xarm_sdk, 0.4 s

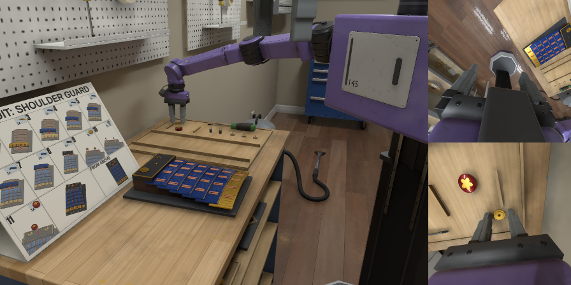R 401 -744 25, 0 0 -100, 74 -67 0, 37. L 485 157 434, 0 0 -100, 0 -100 0, 94. Base. Camera 762 610 462, -34 -87 -36, -93 36 1
right.set_servo_cartesian([401.1, -743.7, 25.5, 180.0, 0.1, 48.1])
right.set_gripper_position(330)
left.set_servo_cartesian([484.7, 157.0, 434.2, -180.0, 0.0, 0.0])
left.set_gripper_position(850)
base.move(0.0, 0.0, 0.0)

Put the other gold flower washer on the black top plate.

right.set_servo_cartesian([401.1, -743.3, 18.4, 180.0, 0.1, 48.0])
left.set_servo_cartesian([484.5, 157.1, 434.3, -180.0, 0.0, 0.0])
